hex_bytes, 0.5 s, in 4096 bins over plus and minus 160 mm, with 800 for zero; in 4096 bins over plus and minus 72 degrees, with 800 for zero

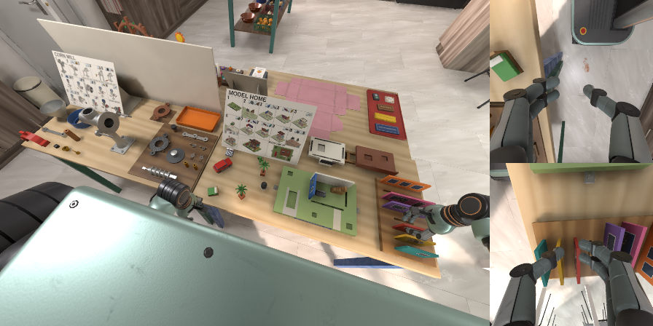R 603 662 130, 3 100 4, 30 -5 95, 22, tips 0 -20 146, 12 19 147, -12 19 147. L -210 721 189, 0 100 0, -34 0 -94, 35, tips 0 27 145, 12 -25 146, -12 -26 146. Base. Camera 770, 0 86 51, 100 0 0

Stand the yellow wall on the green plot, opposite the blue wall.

5C96CB8098068127FFD3A800800800800800800800800800800800800800800800B83800800800800800800800800800800800800
